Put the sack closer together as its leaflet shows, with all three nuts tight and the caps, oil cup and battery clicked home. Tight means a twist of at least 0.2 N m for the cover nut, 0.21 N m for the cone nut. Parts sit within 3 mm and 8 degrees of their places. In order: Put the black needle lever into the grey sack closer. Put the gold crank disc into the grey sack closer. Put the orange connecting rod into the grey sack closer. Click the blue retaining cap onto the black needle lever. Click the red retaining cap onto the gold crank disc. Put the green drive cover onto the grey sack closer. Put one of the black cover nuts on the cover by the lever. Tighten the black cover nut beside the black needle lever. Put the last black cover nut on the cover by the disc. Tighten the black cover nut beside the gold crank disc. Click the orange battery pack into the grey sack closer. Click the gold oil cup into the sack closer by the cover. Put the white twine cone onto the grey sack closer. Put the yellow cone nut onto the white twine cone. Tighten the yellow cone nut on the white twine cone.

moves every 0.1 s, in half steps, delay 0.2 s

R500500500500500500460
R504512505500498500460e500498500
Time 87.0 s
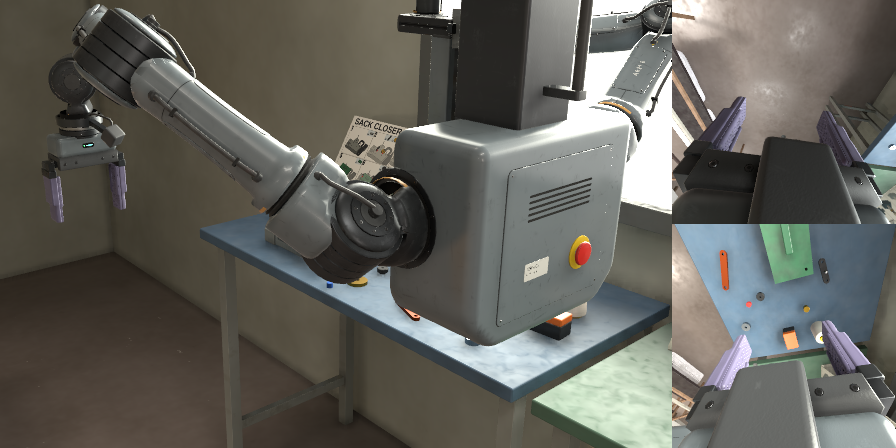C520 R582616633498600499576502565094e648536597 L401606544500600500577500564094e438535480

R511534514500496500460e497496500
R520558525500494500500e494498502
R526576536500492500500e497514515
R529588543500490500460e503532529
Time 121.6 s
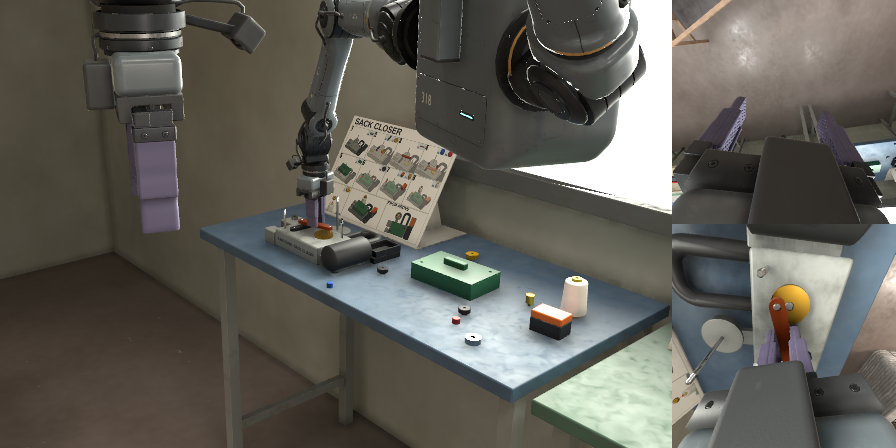C520 R489669708502600501443502418017e505536666 L463556401500600500469500595094e536485410

hold
hold
R500502500500500500516
hold
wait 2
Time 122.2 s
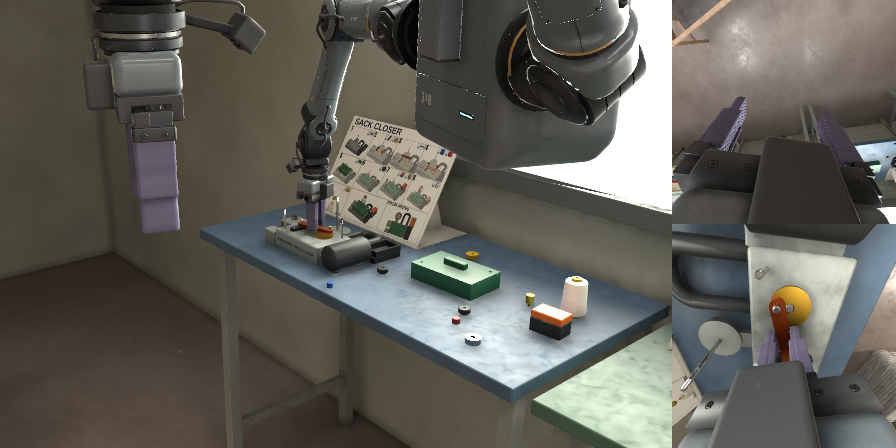C520 R489670708502600501443502418017e505538666 L463556401500600500469500595094e536485410

hold
hold
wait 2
R502480496
R503462488
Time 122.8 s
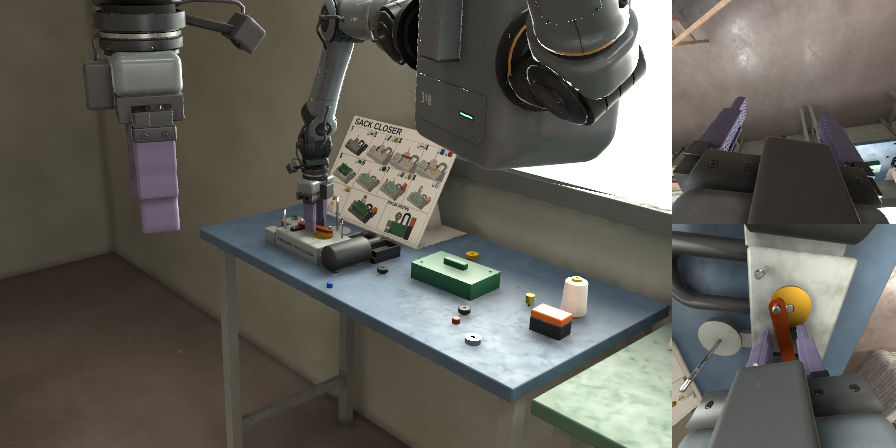C520 R489671708502600501443502418033e506538666 L463556401500600500469500595094e536485410

R504464466
R508478440
R514492415
R516502405
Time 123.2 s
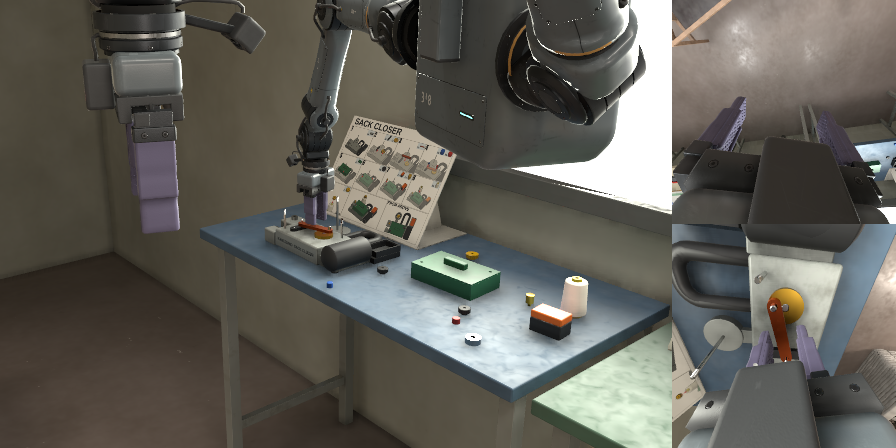C520 R489665705501600502443502418033e503530665 L463556401500600500469500595094e536485410

R518506401
R520504400
R520506397
R519508395
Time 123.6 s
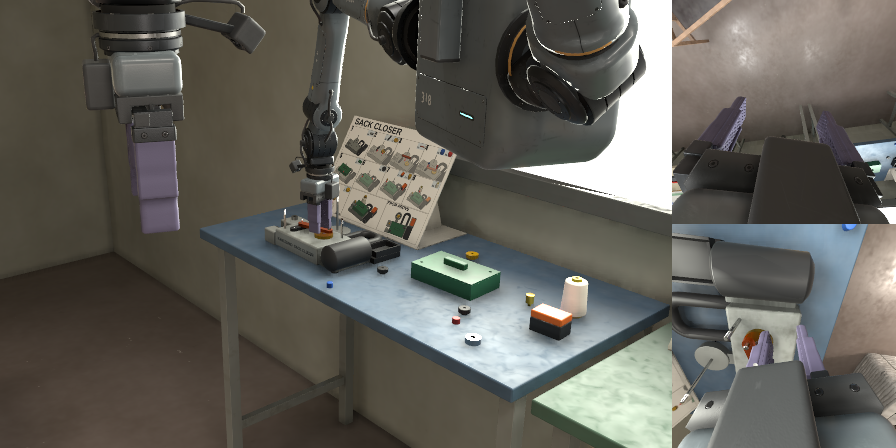C520 R492664685501600502443502418033e501522664 L463556401500600500469500595094e536485410

R517514407
R516522423
R511540443
R505554455
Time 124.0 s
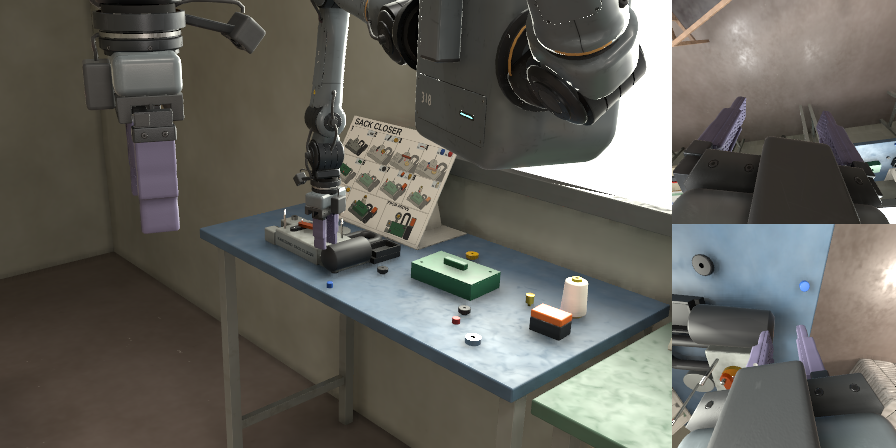C520 R496666663501600502443502418033e501521663 L463556401500600500469500595094e536485410

R504550466
R502538478
R501520489
hold
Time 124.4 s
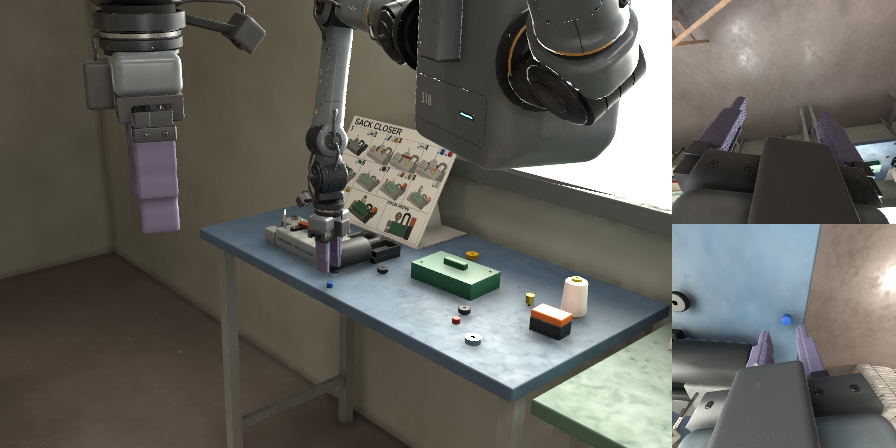C520 R498676652502600501443502418033e503532665 L463556401500600500469500595094e536485410

hold
hold
R504514502
R507528502
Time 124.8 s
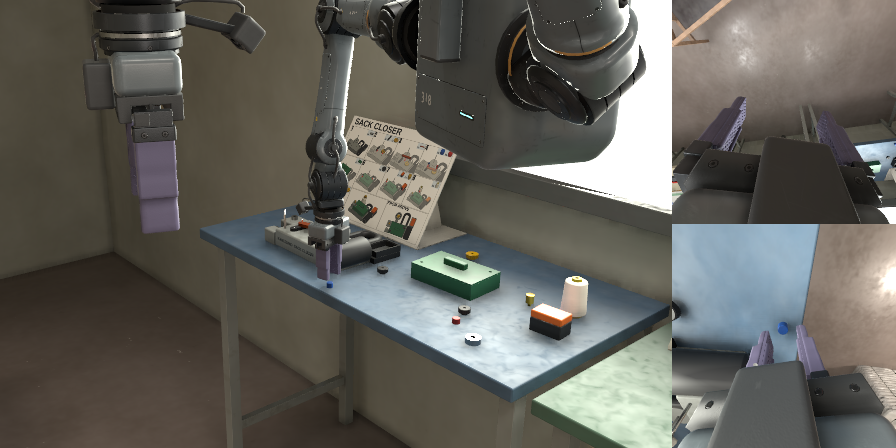C520 R498679651502600501443502418033e504535666 L463556401500600500469500595094e536485410

R506530501
R501522502
R500512500
hold
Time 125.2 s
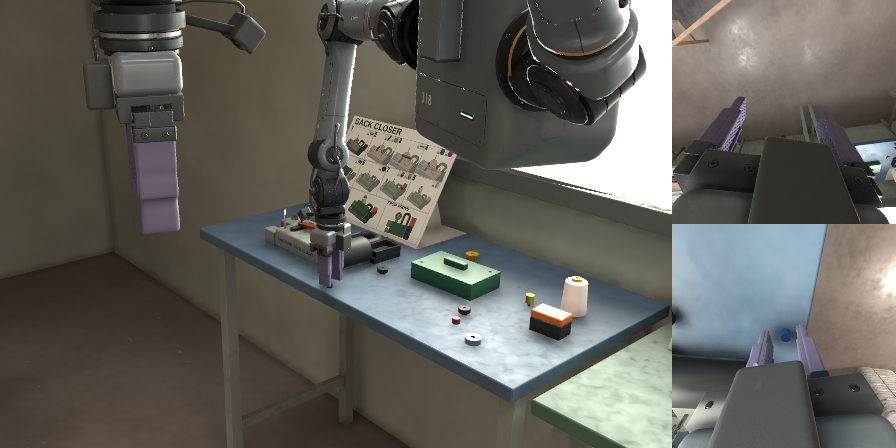C520 R499683651502600501443502418033e505539666 L463556401500600500469500595094e536485410

hold
hold
R498498501500500500467
hold
R500500500
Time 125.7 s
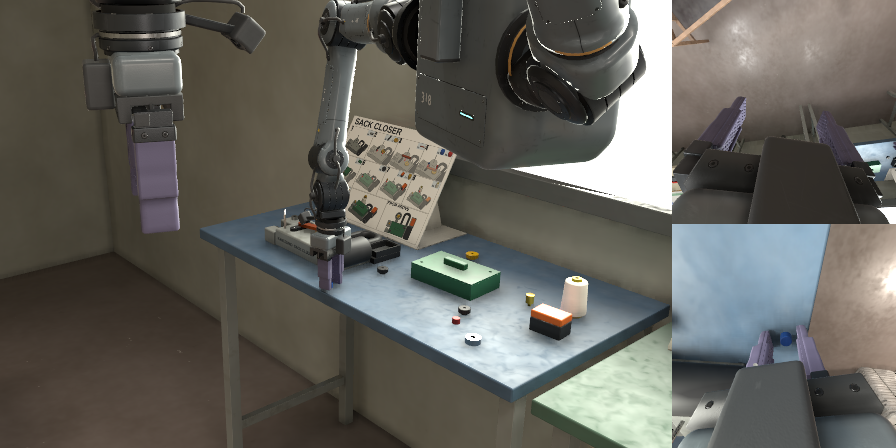C520 R499685651502600501443502418033e506541666 L463556401500600500469500595094e536485410

hold
hold
R500500500
R500488500
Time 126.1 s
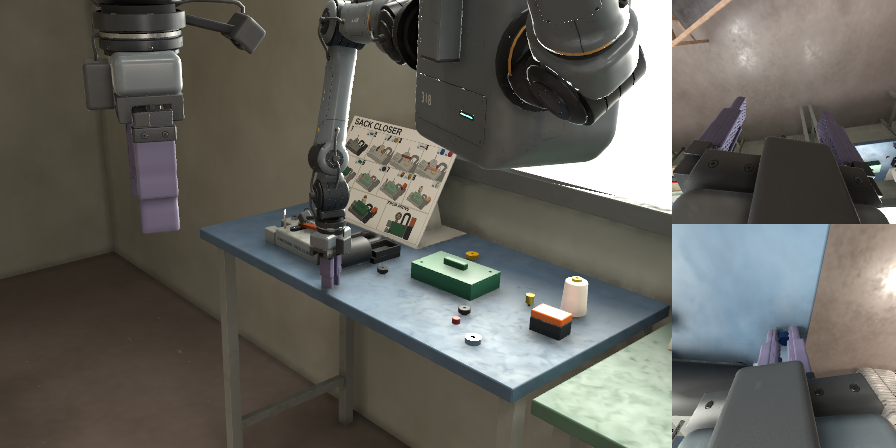C520 R499685651502600501443502418014e506541666 L463556401500600500469500595094e536485410

R502468499
R500452500
R500442500
R500454500
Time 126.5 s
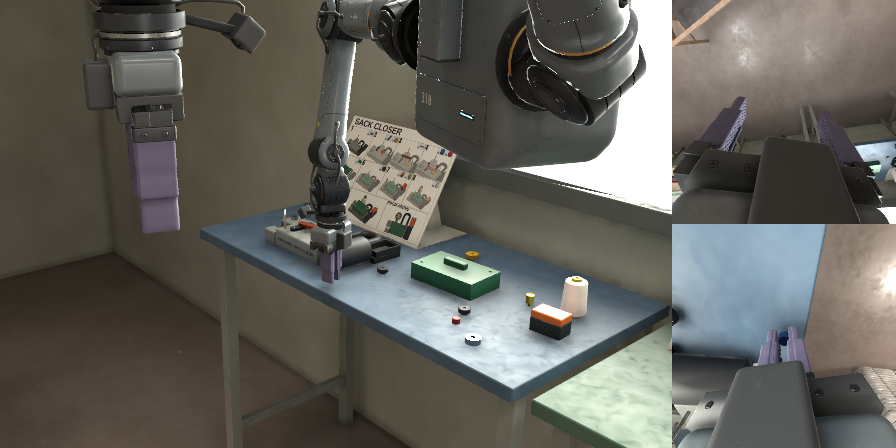C520 R499680651502600502443502418014e505538666 L463556401500600500469500595094e536485410

R500478500
hold
hold
hold
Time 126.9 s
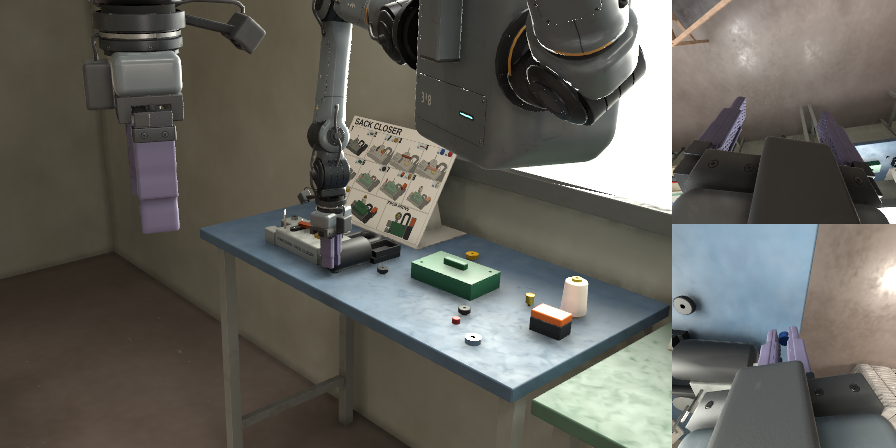C520 R499672651502600501443502418014e502528665 L463556401500600500469500595094e536485410

R494488518
R488476540
R480466565
R474464580
R471474592
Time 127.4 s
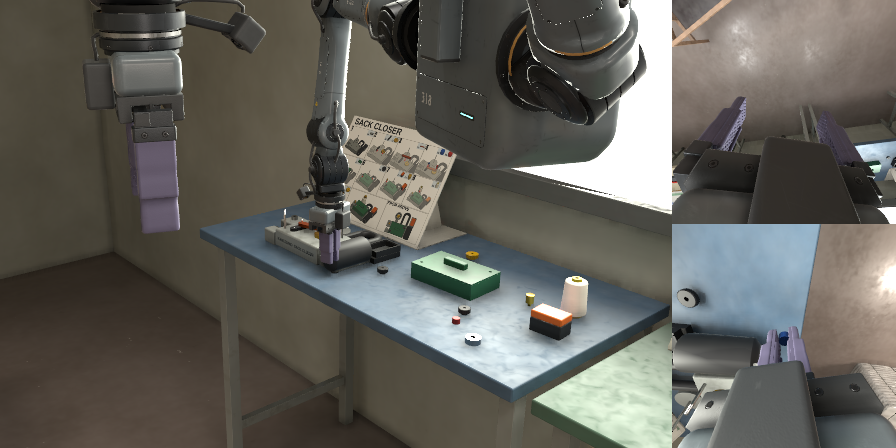C520 R498670655502600501443502418014e502525664 L463556401500600500469500595094e536485410

R470486601500502500500
R470492603
R470494603
R470496603
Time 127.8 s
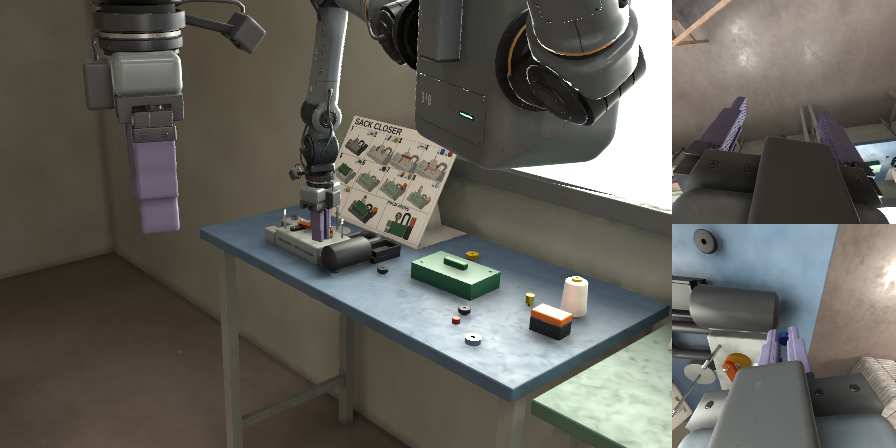C520 R492664675502600501443502418014e501520663 L463556401500600500469500595094e536485410

R468496605
R471496598500502500500
R473496585
R478498569
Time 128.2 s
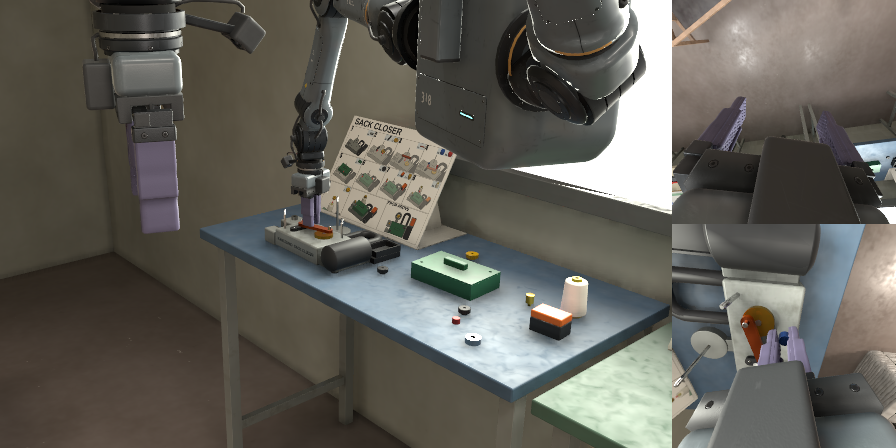C520 R485663698502600501442502418014e502526665 L463556401500600500469500595094e536485410

R483500552
R490506529501500502500
R496512508
R497512500
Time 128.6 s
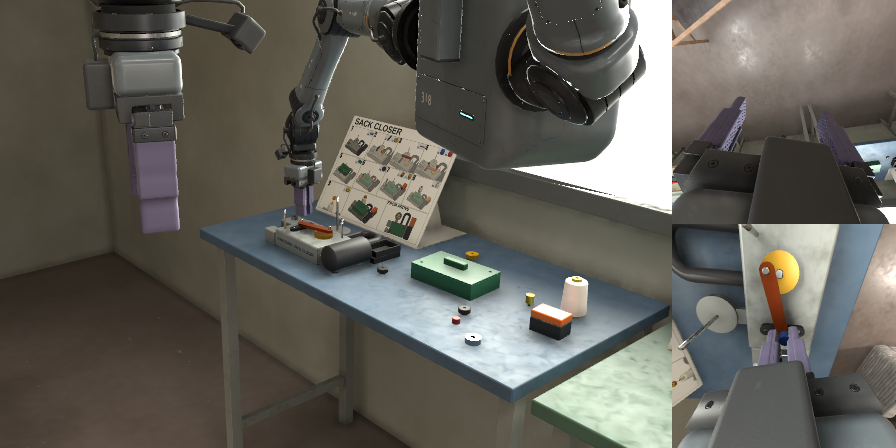C520 R481662713502600500442501419014e504536666 L463556401500600500469500595094e536485410

R499508498
hold
R500500500
hold
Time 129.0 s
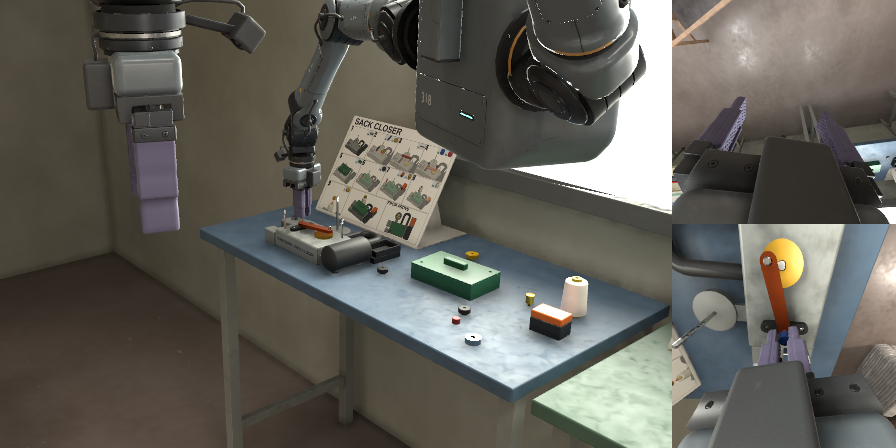C520 R480665715501600501442501419014e505539666 L463556401500600500469500595094e536485410

hold
R498502501
hold
R499506498
R500510500
R500514500
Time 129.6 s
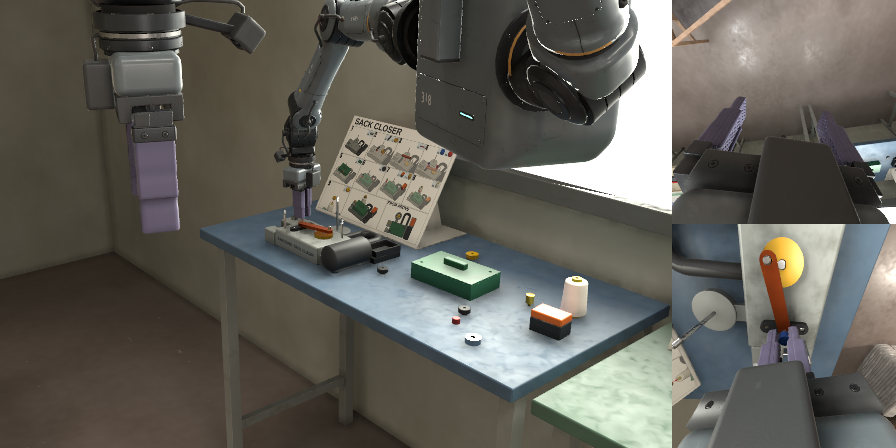C520 R480665715501600501442501419014e505539666 L463556401500600500469500595094e536485410

R500514500
R500516500
R500516500
R500514500
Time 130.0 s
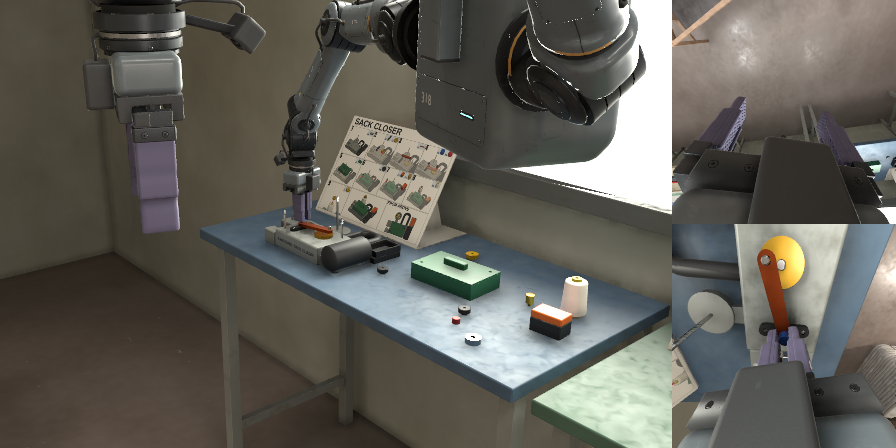C520 R480668715501600501442501419014e506542666 L463556401500600500469500595094e536485410

R500516500
hold
hold
R502512499
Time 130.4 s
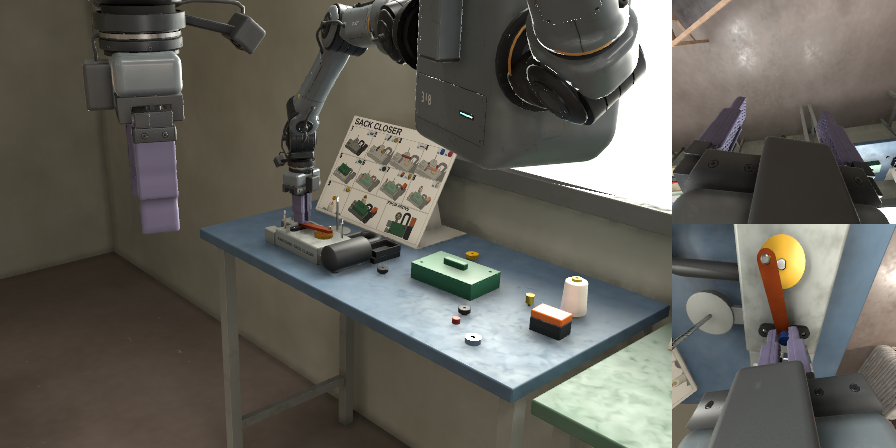C520 R480668715502600500442501419014e506544666 L463556401500600500469500595094e536485410

R500506497
hold
hold
hold
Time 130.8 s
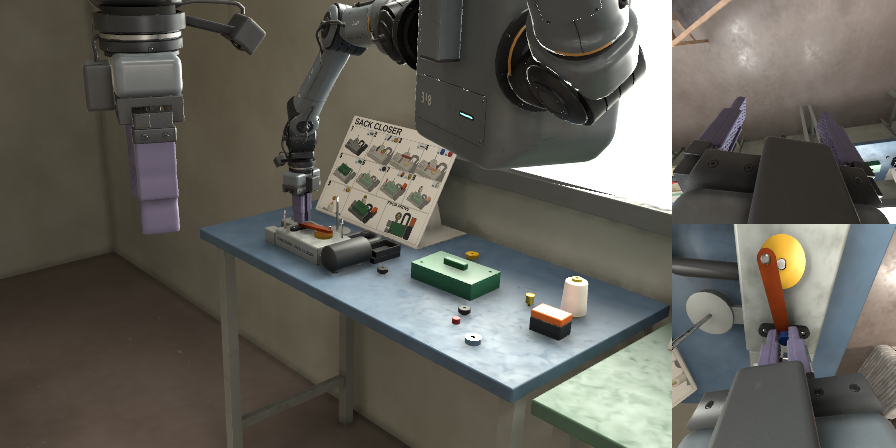C520 R480668715501600501442501419014e506543666 L463556401500600500469500595094e536485410

R500506497500500500521
hold
hold
hold
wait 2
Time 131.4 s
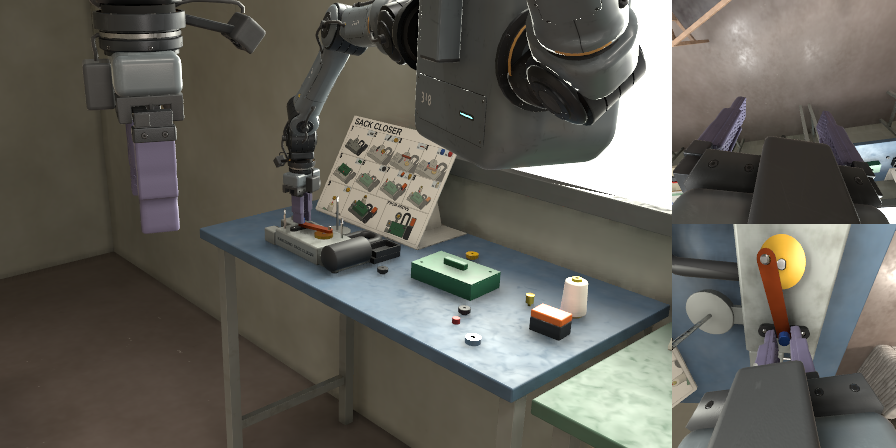C520 R480669715501600501442502419027e506543666 L463556401500600500469500595094e536485410

R500498503
hold
R500500500
hold
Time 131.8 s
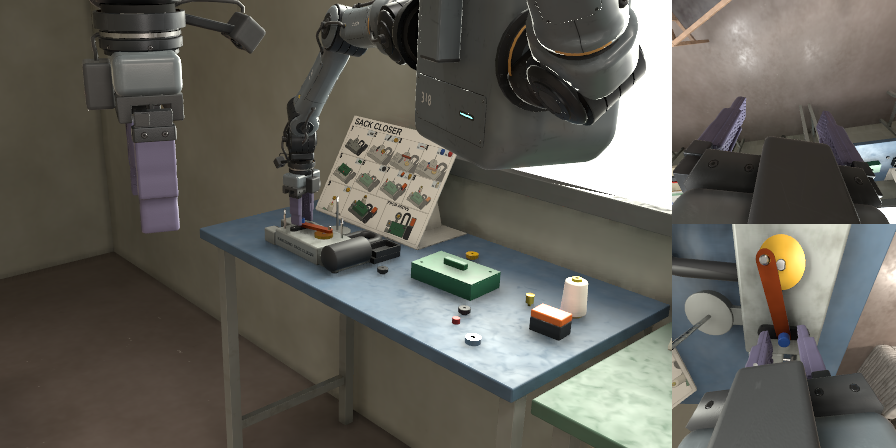C520 R480669715501600501442502419035e506544666 L463556401500600500469500595094e536485411

hold
R503480498
R508458491500502500500
R523448471500506500500
R543454445500512500500
R559464427500516500500
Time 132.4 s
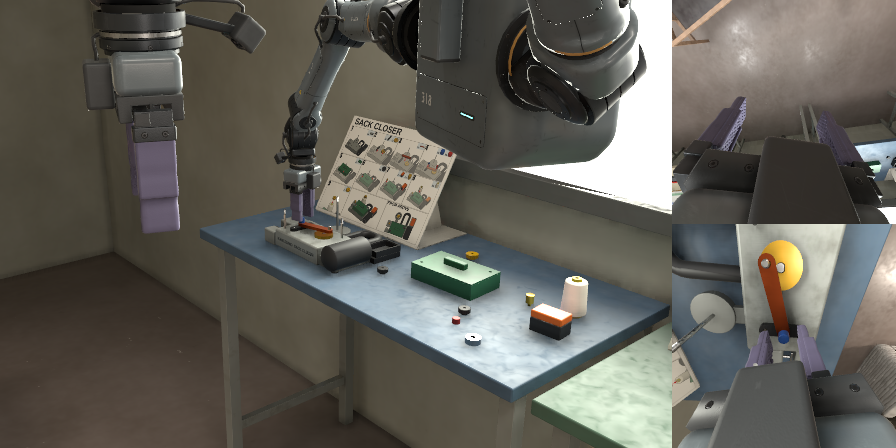C520 R481664714501600501441502419035e505538666 L463556401500600500469500595094e536485410

R566474419498520501500
R567484418497520500500
R566496416499522498500e493466488
R566508419499522498500
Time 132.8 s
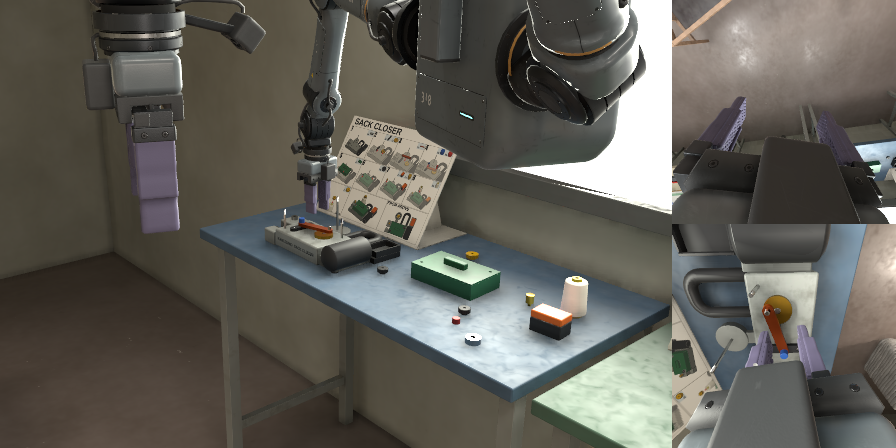C520 R492656699501600502432502426035e501519663 L463556401500600500469500595094e536485410

R566516419500522500500
R566518419500524500500
R565522418497526500500
R564522420498526501500
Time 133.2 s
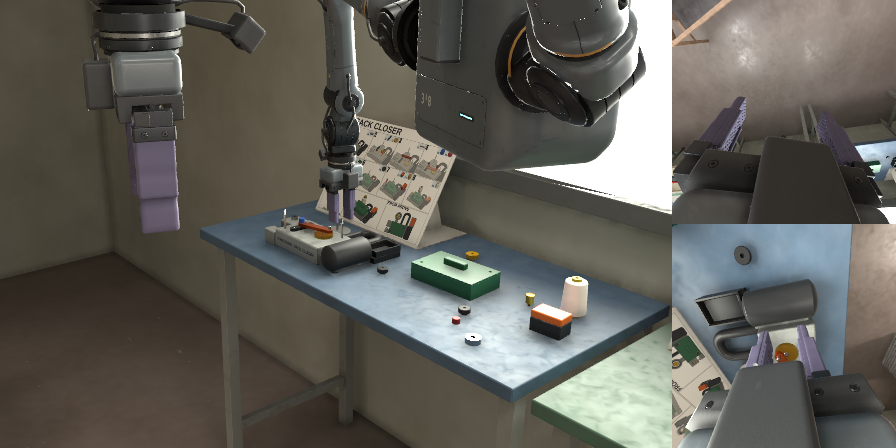C520 R506657681501600501421502439035e500514661 L463556401500600500469500595094e536485411

R566522422500524500500
R564524420500524500500
R563526419499526498500
R565524418499526498500
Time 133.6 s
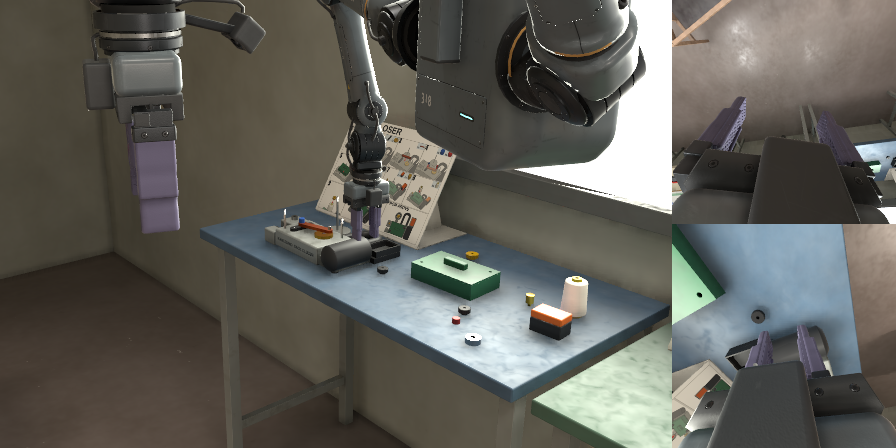C520 R520661663501600501411501455035e502518663 L463556401500600500469500595094e536485411

R563524419500524500500
R564524420500524500500
R563526422500524500500
R564526420500524500500
